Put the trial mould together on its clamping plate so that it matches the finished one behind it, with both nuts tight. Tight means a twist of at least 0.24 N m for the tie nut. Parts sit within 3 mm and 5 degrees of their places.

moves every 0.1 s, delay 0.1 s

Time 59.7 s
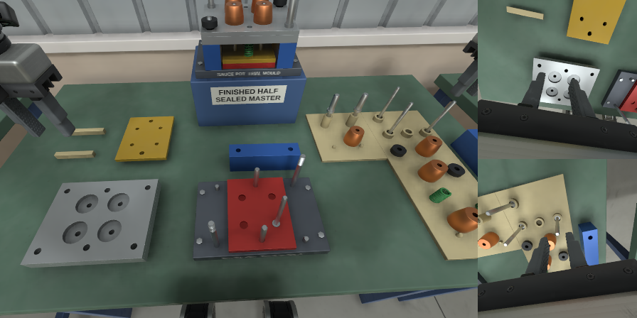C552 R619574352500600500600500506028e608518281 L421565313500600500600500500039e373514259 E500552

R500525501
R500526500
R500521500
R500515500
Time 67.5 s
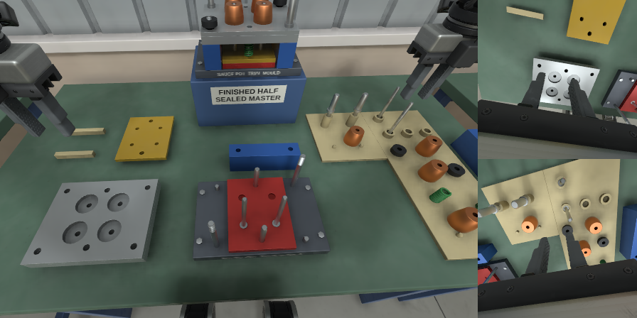C552 R591573349499600499600501505028e608515279 L421565313500600500600500500039e373514259 E500552

R506504506
hold
hold
hold
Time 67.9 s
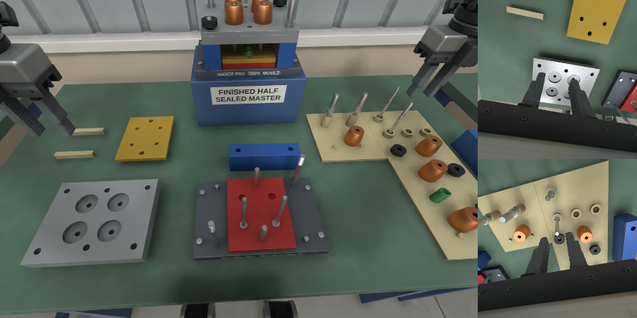C552 R594574351500600500600500505028e608515280 L421565313500600500600500500039e373514259 E500552

R500500501
R500505501
R499513500
R500521500
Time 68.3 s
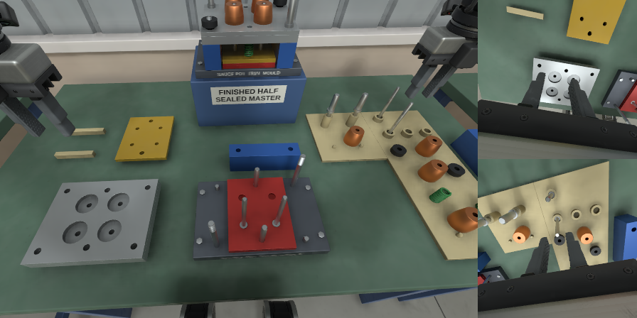C552 R594577351500600500600500505028e608516280 L421565313500600500600500500039e373514259 E500552

R500526501
R500525500
R500519500
R500511500
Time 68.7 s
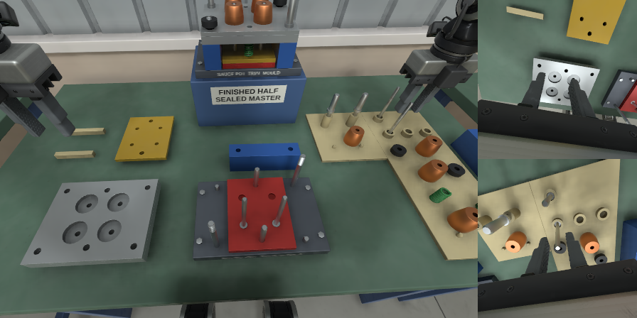C552 R594587351500600500600500505028e608520281 L421565313500600500600500500039e373514259 E500552

R500505500
R500502500500499500472
hold
R500500500500500500500
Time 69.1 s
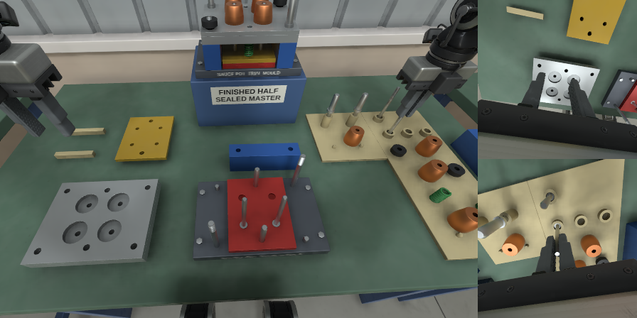C552 R594588351500600500600500506007e608521281 L421565313500600500600500500039e373514259 E500552

hold
R500493500e499493500
R500482500
R490472495
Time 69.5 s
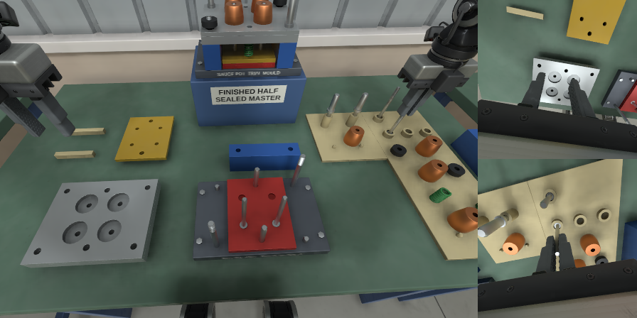C552 R594584351500600500600500506007e608519281 L421565313500600500600500500039e373514259 E500552

R475466485
R462465477
R454469472
R449474470
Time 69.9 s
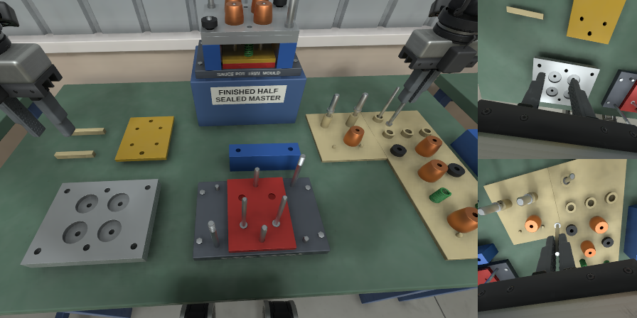C552 R579570342500600501600500506007e610513277 L421565313500600500600500500039e373514259 E500552

R447477468
R445479467e492484503
R444482467e488482506
R444484467e484482510
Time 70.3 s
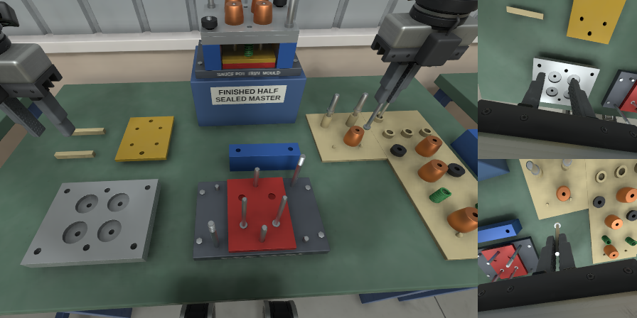C552 R555561328501600501600499506007e607506277 L421565313500600500600500500039e373514259 E500552

R444486467e480482513
R443489467
R443492466
R443500466
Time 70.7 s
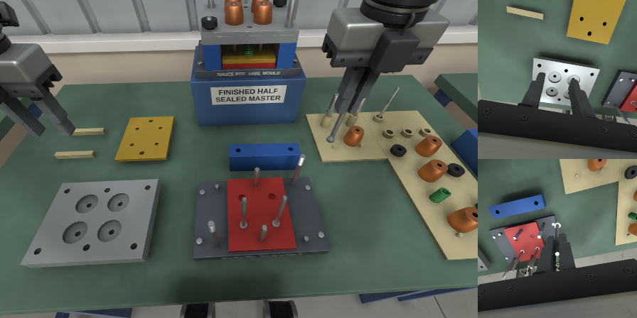C552 R531556313501600501600499506007e597498284 L421565313500600500600500500039e373514259 E500552

R444510467
R456526474e465495520
R476545486
R491550495
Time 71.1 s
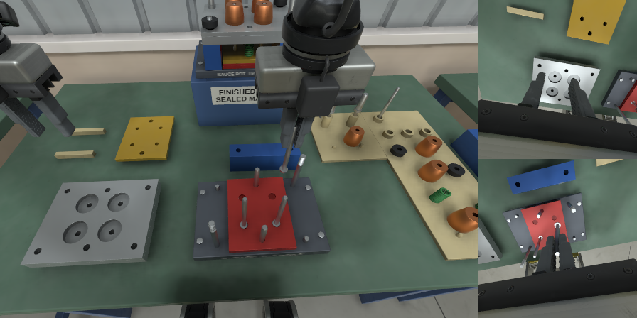C552 R514567303501600500600499506007e583497292 L421565313500600500600500500039e373514259 E500552

R497541499
R499526499
R499514500
R500507500
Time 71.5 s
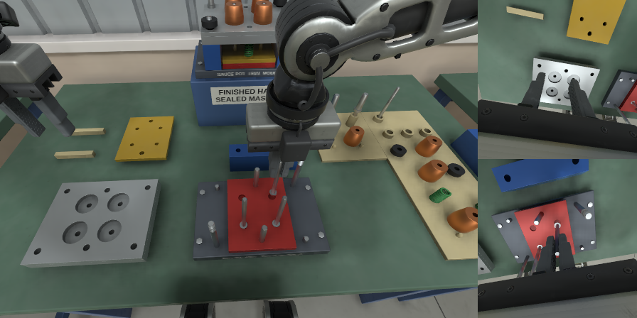C552 R513580302500600500600500506007e581502296 L421565313500600500600500500039e373514259 E500552

hold
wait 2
R500501501
R500502501
R500502500
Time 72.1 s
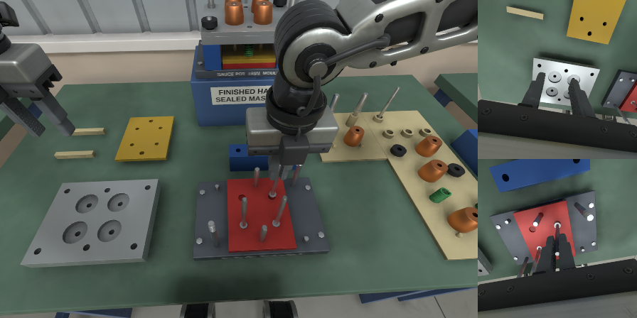C552 R513581302500600500600500505007e581503296 L421565313500600500600500500039e373514259 E500552

R500502500
R500503500
R500503500
R500502500
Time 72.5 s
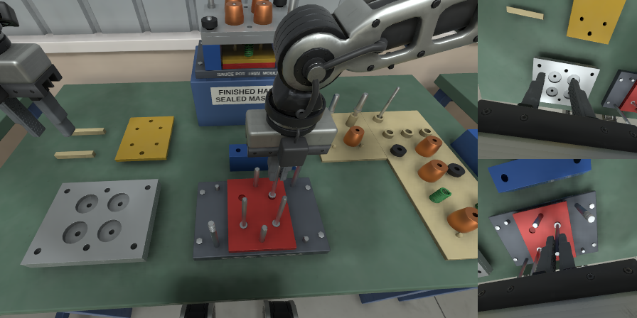C552 R513582303500600500600500506007e581503297 L421565313500600500600500500039e373514259 E500552

R500502499
R500503500
R500504500
hold
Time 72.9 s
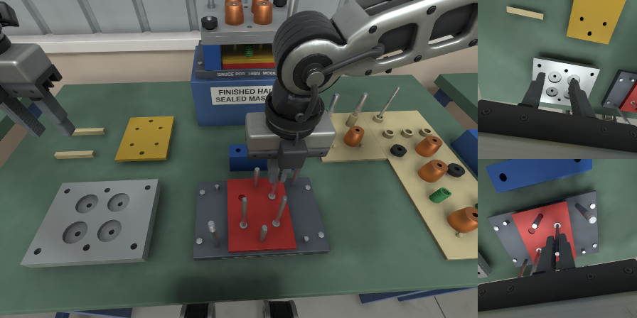C552 R513583302500600500600500505007e580504297 L421565313500600500600500500039e373514259 E500552

hold
R500501500500500500517
hold
hold
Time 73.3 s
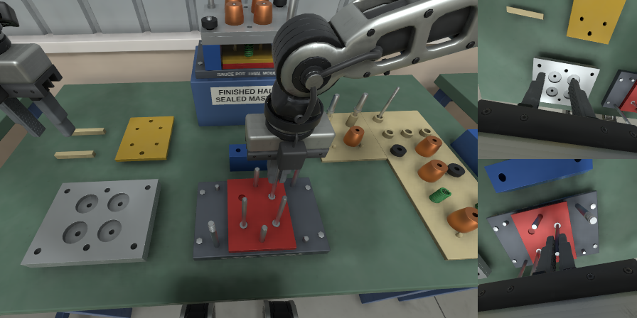C552 R513584302500600500600500505024e580504297 L421565313500600500600500500039e373514259 E500552

hold
R500498500
R500488500
R501477501
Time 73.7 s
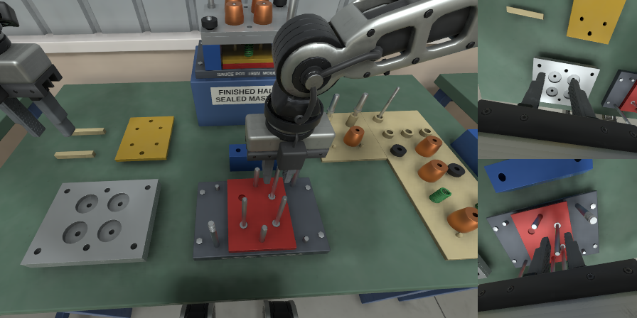C552 R513581302500600500600500506024e581503296 L421565313500600500600500500039e373514259 E500552

R504471502
R509470507500500500504
R525479520e523495485
R542490533e532504482
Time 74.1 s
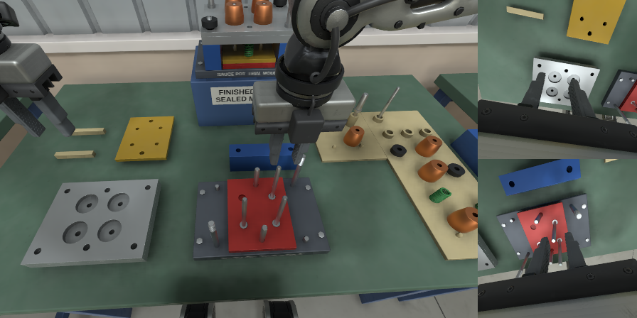C552 R518570307500600500600500506028e587499292 L421565313500600500600500500039e373514259 E500552

R550496540
R551498540
R551500540
R552501541
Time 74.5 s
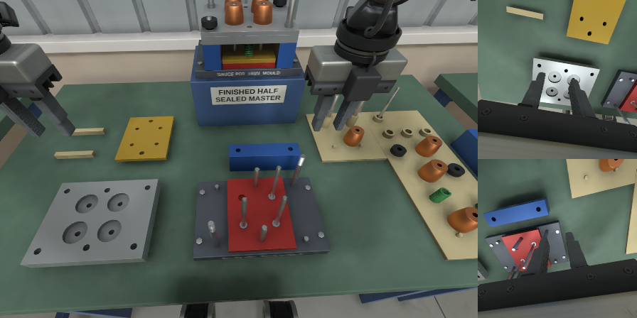C552 R540569324500600500600500505028e600505284 L421565313500600500600500500039e373514259 E500552

R552502541
R552502541e506507497
R551502540e502505500
R551502540
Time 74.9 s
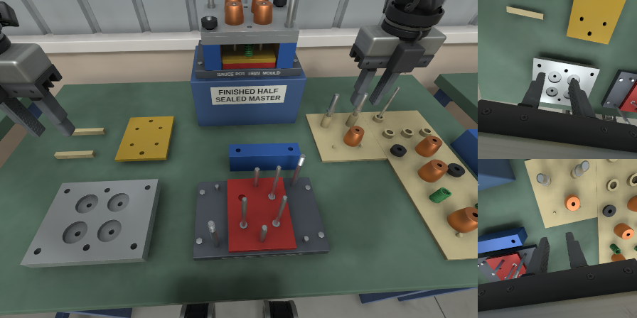C552 R563569342499600500600501505028e604509283 L421565313500600500600500500039e373514259 E500552

R551504541
R550505541
R545506538
R539507533
